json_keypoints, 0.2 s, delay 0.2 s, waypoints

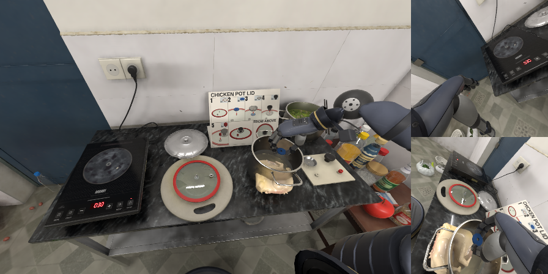R 389 -389 179, -1 -1 -100, 64 77 -1, 22, tips 15 28 124, 24 65 125, 6 65 125, -10 42 56, -22 42 51. L 339 456 213, 0 0 -100, -100 0 0, 96, tips 15 12 123, 21 -106 124, 4 -106 125, -13 -107 122, -28 -104 102. Base. Head -18 43. Camera 129 -26 579, 70 -23 -68, -31 -95 0
{"right": {"points": [390.1, -388.1, 298.9, 375.8, -405.0, 179.1, 402.6, -372.5, 178.8], "thumb": [15.3, 28.2, 124.1], "index": [23.8, 65.4, 125.1], "middle": [6.0, 65.2, 124.9], "ring": [-10.1, 42.3, 56.0], "little": [-21.9, 41.7, 50.9]}, "left": {"points": [338.9, 456.4, 332.7, 280.9, 456.5, 212.7, 396.9, 456.5, 212.7], "thumb": [15.0, 12.0, 123.1], "index": [21.1, -105.7, 124.2], "middle": [4.0, -106.2, 125.3], "ring": [-12.6, -106.9, 121.5], "little": [-28.2, -104.4, 102.2]}, "base": [0.0, 0.0, 0.000], "head": [-0.314, 0.751]}

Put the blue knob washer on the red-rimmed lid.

{"right": {"points": [420.3, -294.2, 298.9, 411.3, -304.5, 178.9, 428.9, -282.7, 179.0], "thumb": [16.1, 40.1, 120.7], "index": [22.7, 58.5, 123.3], "middle": [6.0, 59.3, 122.9], "ring": [-10.6, 41.8, 56.6], "little": [-21.2, 40.8, 51.5]}, "left": {"points": [339.8, 456.6, 333.0, 281.8, 456.5, 213.0, 397.8, 456.6, 213.0]}, "base": [0.2, 0.0, 0.000], "head": [-0.306, 0.751]}
